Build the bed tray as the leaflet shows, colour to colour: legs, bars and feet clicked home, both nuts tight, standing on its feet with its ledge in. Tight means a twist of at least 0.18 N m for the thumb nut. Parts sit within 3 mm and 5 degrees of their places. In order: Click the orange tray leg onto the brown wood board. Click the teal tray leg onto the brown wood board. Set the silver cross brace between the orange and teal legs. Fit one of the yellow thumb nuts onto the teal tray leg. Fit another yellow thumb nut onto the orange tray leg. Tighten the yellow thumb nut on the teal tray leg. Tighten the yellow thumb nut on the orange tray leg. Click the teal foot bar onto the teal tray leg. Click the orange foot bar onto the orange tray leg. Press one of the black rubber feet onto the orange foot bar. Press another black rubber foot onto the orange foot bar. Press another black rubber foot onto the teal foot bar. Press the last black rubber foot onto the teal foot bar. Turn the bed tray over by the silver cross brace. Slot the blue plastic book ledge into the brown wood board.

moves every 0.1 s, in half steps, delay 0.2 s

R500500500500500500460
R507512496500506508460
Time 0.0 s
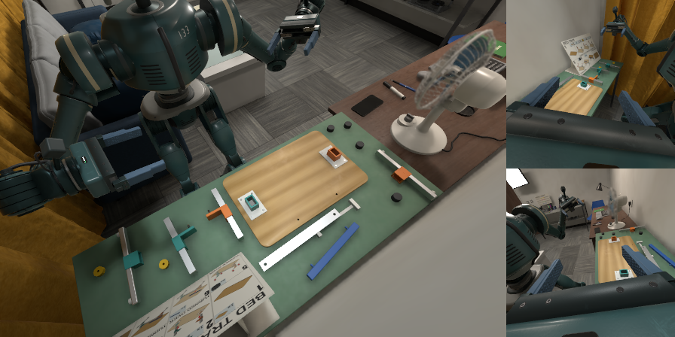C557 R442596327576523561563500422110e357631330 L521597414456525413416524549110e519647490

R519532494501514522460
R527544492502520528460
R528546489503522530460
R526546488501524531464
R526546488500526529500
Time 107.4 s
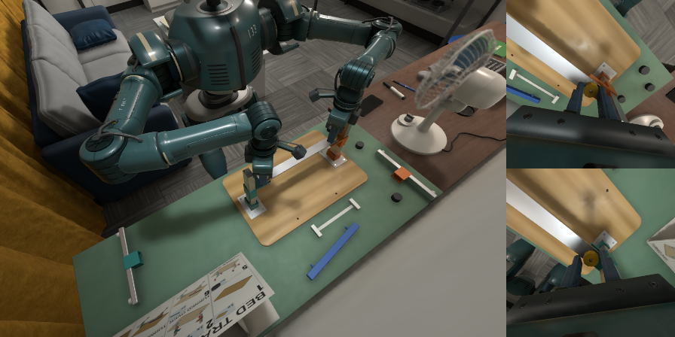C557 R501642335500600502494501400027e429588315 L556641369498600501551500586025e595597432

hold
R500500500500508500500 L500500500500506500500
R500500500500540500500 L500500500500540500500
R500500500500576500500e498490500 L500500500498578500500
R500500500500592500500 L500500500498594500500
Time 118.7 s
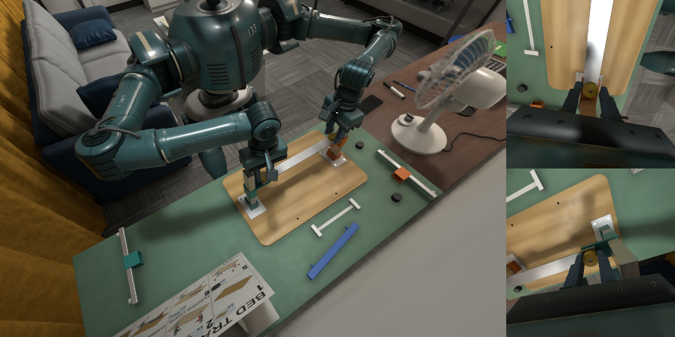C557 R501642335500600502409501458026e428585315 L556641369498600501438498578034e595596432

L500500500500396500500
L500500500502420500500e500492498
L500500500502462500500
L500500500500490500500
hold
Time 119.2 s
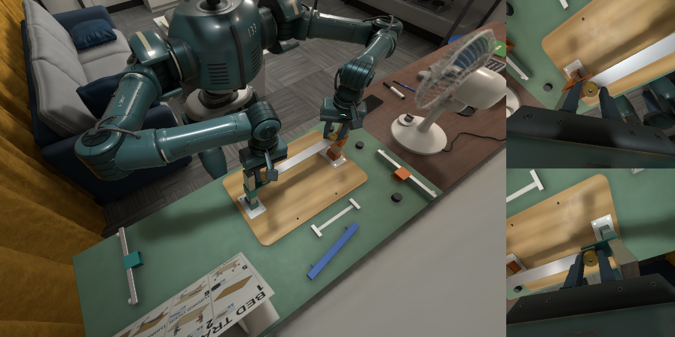C557 R501642335500600502409501458026e428585315 L556641369499600501401498515034e595595432

L500500500500500500466
hold
hold
hold
L500500498498524500500
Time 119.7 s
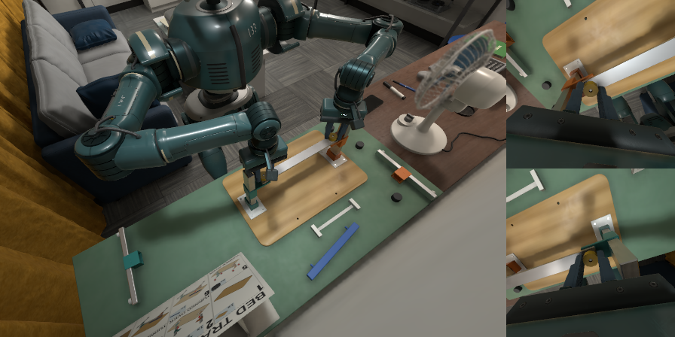C557 R501642335500600502409501458026e428585315 L556641369499600501401498514026e595596432

L500500498498566500500
L500500500500596500500
L500500500500604500500
L500500500500582502500
L500500500500542502500
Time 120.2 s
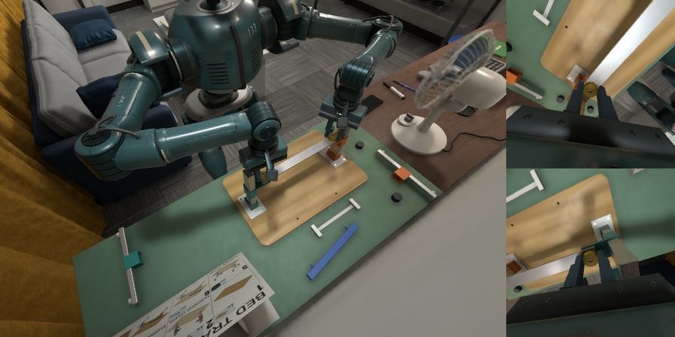C557 R501642335500600502409501458026e428585315 L556641369499600501427498568026e595596432

hold
hold
L500500500500526500500
L500500500498550500500
L500500500498560500500
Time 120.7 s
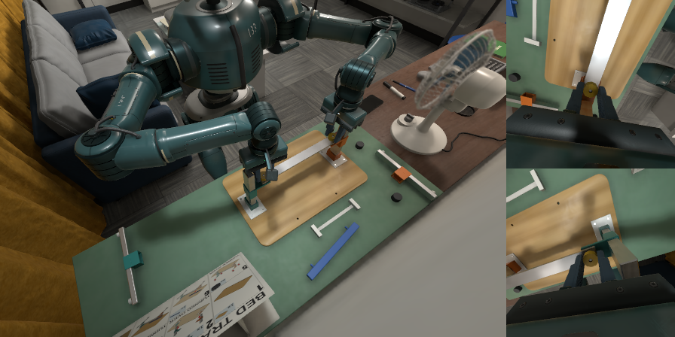C557 R501642335500600502409501458026e428585315 L556641369498600501446498584026e595596432

L500500500500556500500
L500500500500536500500
hold
hold
hold
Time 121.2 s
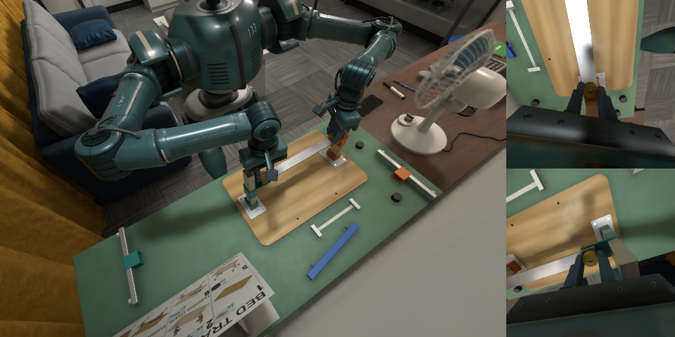C557 R501642335500600502409501458026e428585315 L556641369498600501481499598024e595597432

L500500500500540500500
L500500500500582500500
L498500500498600500500
L500500500498594500500
L500500500500558500500
L500500500500522500500
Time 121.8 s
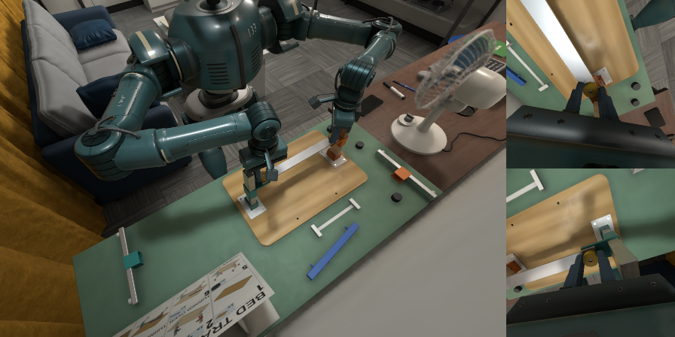C557 R501642335500600502409501458026e428585315 L556641369498600501543500590026e595597432

hold
hold
L500500500500540500500
L500500500500580500500e500496498
L500500500498598500500
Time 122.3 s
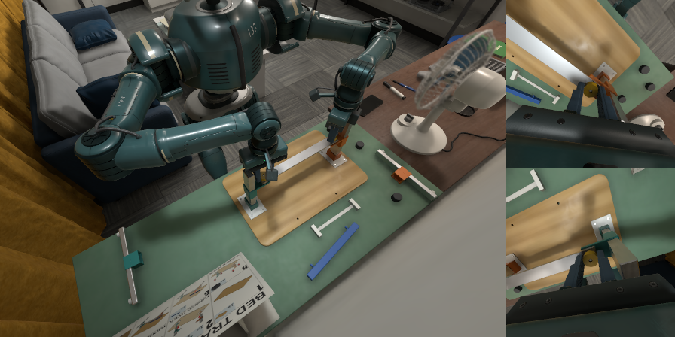C557 R501642335500600502409501458026e428585315 L556641369498600501555500584024e595597432

L500500500498594500500
L500500500500558500500
L500500500500522500500
hold
hold
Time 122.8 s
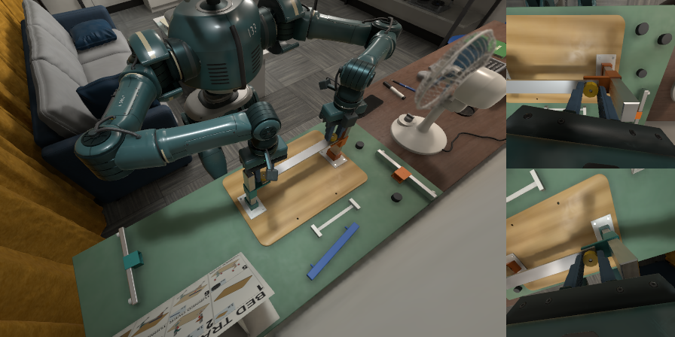C557 R501642335500600502409501458026e428585315 L556641369498600501595501530025e595597432

L500500500500536500500
L500500500498572500500
L500500500498584500500
L500500500498582500500
L500500498500554500500
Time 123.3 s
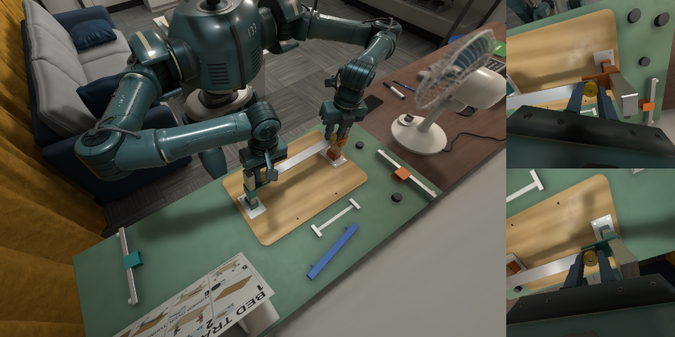C557 R501642335500600502409501458026e428585315 L556641369498600501600502496026e595597432

hold
hold
hold
L500500500500500500515
L500500500500500500508
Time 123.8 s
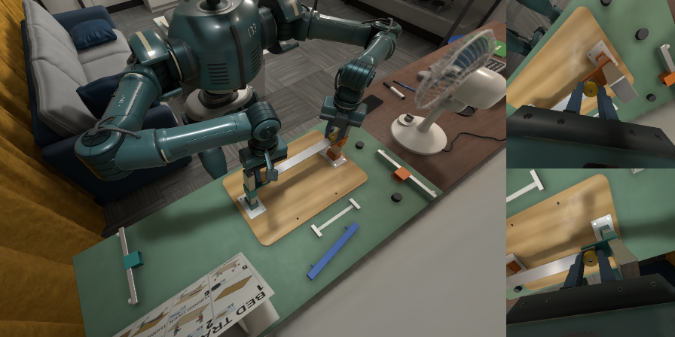C557 R501642335500600502409501458026e428585315 L556641369498600501594502465026e595598431

hold
hold
L500500500500478500500
L500502500500436500500e500496500
L500502500500406500500
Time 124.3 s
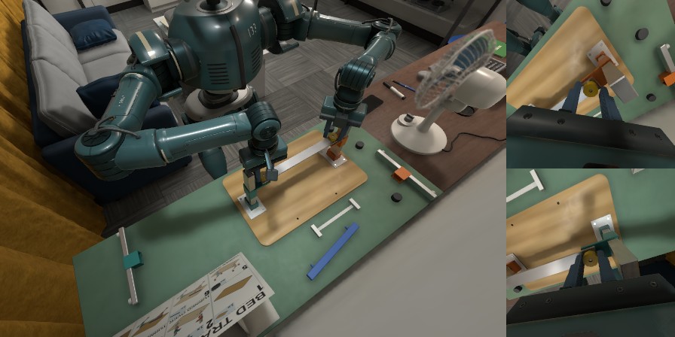C557 R501642335500600502409501458026e428585315 L556641369498600501594502467034e595598431

L500500500500396500500
L500498500500396500500
L500500500502396500500
L500500500502396500500e500494498
L500500500500396500500
